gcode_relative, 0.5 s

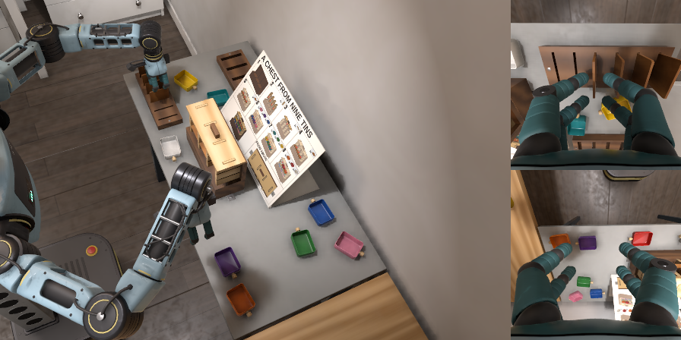R 474 -277 290, 0 0 -100, 0 100 0, 60, tips 19 -38 131, 19 38 131, -19 38 131, -19 -38 131. L 566 341 110, 0 0 -100, 0 100 0, 18, tips 19 17 131, 19 -17 131, -19 -17 131, -19 17 131. Base. Camera 341 -724 1352, 27 43 -86, 91 -41 8

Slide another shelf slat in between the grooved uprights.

T1 G91 G1 X0.3 Y0.3 Z0.5 A0.0 B0.0 C0.0 S60.2
T2 G91 G1 X-0.6 Y-2.2 Z-27.0 A0.0 B0.0 C0.0 S8.0
T2 M100 (thumb) 0.0 -4.0 0.0
T2 M100 (index) 0.0 5.6 0.0
T2 M100 (middle) 0.0 4.0 0.1
T2 M100 (ring) 0.0 -4.0 0.1
